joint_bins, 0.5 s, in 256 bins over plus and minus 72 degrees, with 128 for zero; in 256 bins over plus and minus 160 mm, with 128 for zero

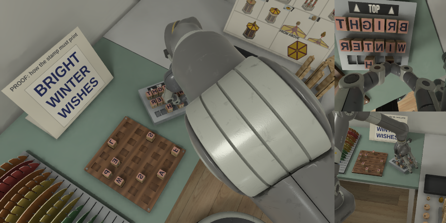R joints -30 52 -44 94 23 60 51, 650 -27 58, 0 -7 -100, -9 -99 7, 0, tips 0 -9 175, 30 103 173, 0 7 177, -30 103 173. Torso joints 756. Camera 310 263 749, 40 -28 -87, -51 -86 5

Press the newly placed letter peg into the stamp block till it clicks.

122 126 123 130 127 133 140 39 128 94 141 128 147 115 128 172 150 128 147 115 128
